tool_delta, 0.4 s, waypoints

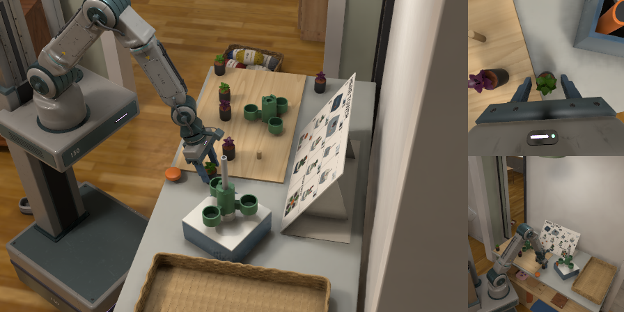R -112 1355 1360, 28 95 -11, -38 0 -93, 60. Camera 1399, -2 69 72, 100 3 0

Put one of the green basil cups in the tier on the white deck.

R500500498500500500470
